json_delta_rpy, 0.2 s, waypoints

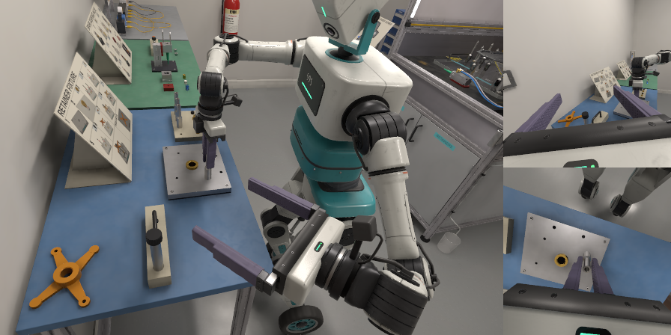R 417 19 100, 0 0 -100, -31 95 0, 22. L 396 435 344, 73 -68 -7, -68 -73 2, 128. Base. Camera 446 761 709, -17 -75 -64, -99 13 11

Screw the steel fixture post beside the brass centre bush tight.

{"right": {"position": {"x": 0.2, "y": -0.3, "z": -0.1}, "rotation": {"roll": 0.0, "pitch": 0.0, "yaw": 27.0}}, "left": {"position": {"x": 0.0, "y": -0.2, "z": 0.0}, "rotation": {"roll": 0.0, "pitch": 0.0, "yaw": 0.1}}}
